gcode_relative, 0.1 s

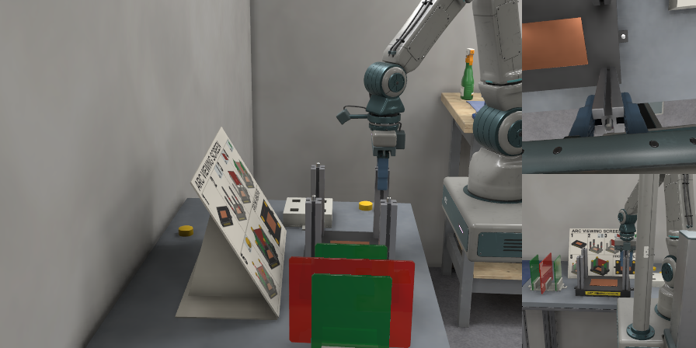R 358 176 165, 0 0 -100, -4 -100 0, 30. Base. Camera 495 1586 619, 9 -95 -30, -100 -9 -2

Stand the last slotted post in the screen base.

G91 G1 X0.0 Y0.0 Z0.0 A0.0 B0.0 C0.0 S45.8
